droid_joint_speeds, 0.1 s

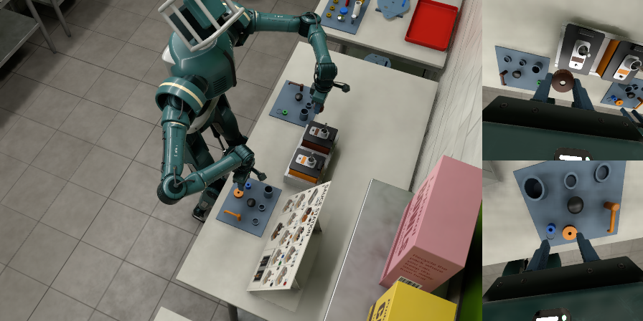R joints 66 69 -92 131 -113 78 64, 309 -256 104, 0 0 -100, 1 -100 0, 52. L joints 82 30 -77 94 -96 100 63, 477 110 243, -1 0 -100, 0 -100 0, 39. Torso joints 462. Base. Camera 664 -1018 1679, -22 46 -86, 91 41 -2

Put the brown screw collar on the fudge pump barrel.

[-0.37, 0.05, -0.20, -0.13, -0.45, -0.37, 0.00, 0.52, 0.03, -0.50, -0.08, -0.81, -0.12, -0.12, -0.30, 0.74, 0.000, 0.000, 0.000, 0.00]
